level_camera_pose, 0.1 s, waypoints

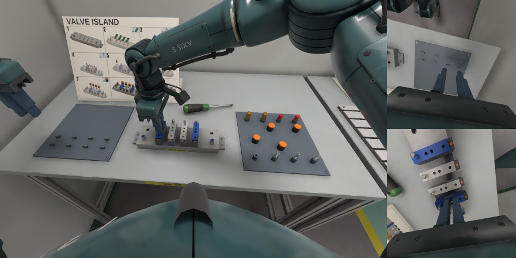R -102 366 338, 0 100 -1, -17 -1 -99, 8. L -410 275 307, 0 100 0, -100 0 7, 24. Base. Head 0 48. Camera 430, 0 74 67, 100 0 0
R475591334500600499483499401008 L397569327500600500400500507024 B500500500 E500500

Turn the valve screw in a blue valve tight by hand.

R475591335500600499492499400000 E498499
